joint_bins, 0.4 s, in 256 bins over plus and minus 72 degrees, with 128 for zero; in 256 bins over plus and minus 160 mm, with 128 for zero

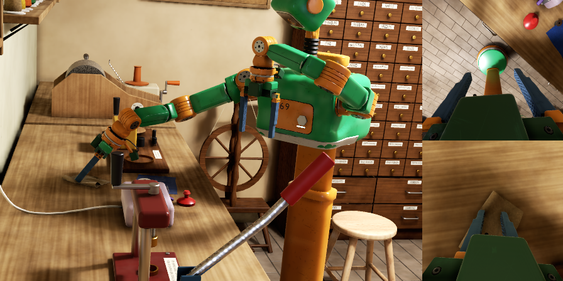R joints 39 53 -29 60 29 -65 57, 447 -511 16, 34 -49 -81, -85 -53 -3, 30. L joints 112 2 -76 91 -67 103 -85, 277 -29 226, 0 0 -100, 0 -100 0, 80. Torso joints 804. Camera 1732 752 607, -82 -52 -25, -55 83 8

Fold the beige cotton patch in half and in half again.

145 113 125 105 111 118 147 95 128 128 128 128 128 128 128 255 128
